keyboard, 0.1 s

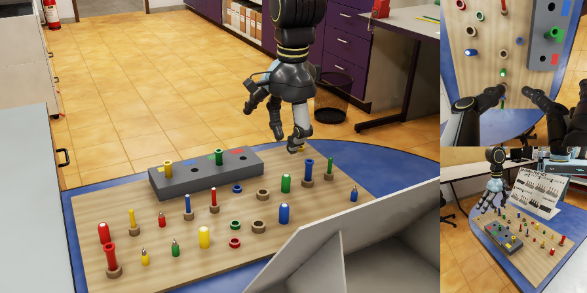R 125 439 812, -2 100 5, -38 -5 92, 32, tips 0 -29 176, 30 124 157, 0 27 178, -30 124 157. Camera 566, -2 49 87, 100 3 0

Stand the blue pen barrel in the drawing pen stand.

> d15 s3 z2
